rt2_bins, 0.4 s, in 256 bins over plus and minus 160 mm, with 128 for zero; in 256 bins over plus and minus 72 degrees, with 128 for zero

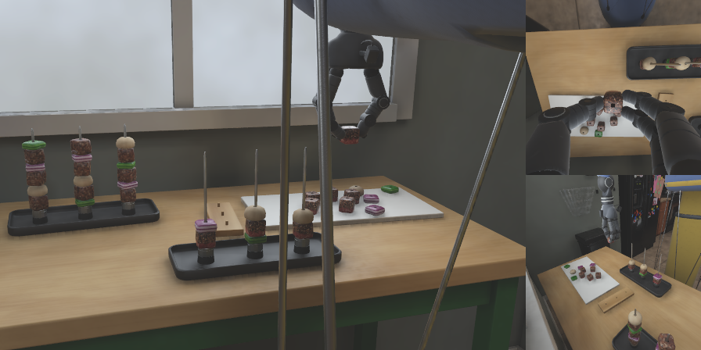R 667 -224 225, 1 0 -100, 19 98 0, 27, tips 0 -26 176, 15 23 178, -15 23 178. Camera -246 346 414, 89 -38 -26, -39 -92 2

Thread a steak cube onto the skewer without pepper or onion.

0 112 194 143 128 128 135 235 128 128 128 128 128 128 128 128 128
